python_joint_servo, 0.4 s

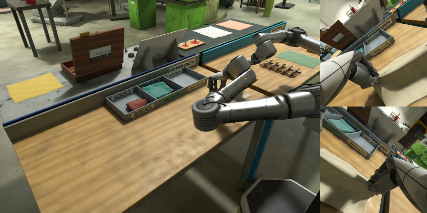R joints 79 46 -62 118 -125 94 -97, 549 -53 100, 2 0 -100, 100 1 2, 1, tips 16 39 135, 24 54 136, 7 56 136, -11 52 132. L joints 57 60 -55 142 45 -97 86, 547 172 99, 2 0 -100, -100 -2 -2, 1, tips 16 -38 135, 24 -55 136, 8 -55 137, -12 -51 132. Torso joints 653. Base. Camera -64 1094 755, 62 -53 -58, -65 -76 -1
right.servo_j([1.384, 0.809, -1.076, 2.058, -2.180, 1.636, -1.700])
right.gripper.move(0.001)
right.move_thumb(0.016, 0.039, 0.135)
right.move_index(0.024, 0.054, 0.136)
right.move_middle(0.007, 0.056, 0.136)
right.move_ring(-0.011, 0.052, 0.132)
left.servo_j([1.002, 1.044, -0.967, 2.474, 0.779, -1.691, 1.508])
left.gripper.move(0.001)
left.move_thumb(0.016, -0.038, 0.135)
left.move_index(0.024, -0.055, 0.136)
left.move_middle(0.008, -0.055, 0.137)
left.move_ring(-0.012, -0.051, 0.132)
torso.move(0.653)
base.move(0.000, 0.000, 0.000)

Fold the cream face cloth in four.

right.servo_j([1.434, 0.822, -1.047, 1.996, -2.129, 1.631, -1.760])
right.gripper.move(0.000)
right.move_thumb(0.019, 0.063, 0.126)
right.move_index(0.022, 0.042, 0.131)
right.move_middle(0.006, 0.049, 0.132)
left.servo_j([1.067, 1.047, -0.917, 2.430, 0.865, -1.699, 1.473])
left.gripper.move(0.000)
left.move_thumb(0.019, -0.062, 0.126)
left.move_index(0.022, -0.043, 0.131)
left.move_middle(0.006, -0.046, 0.132)
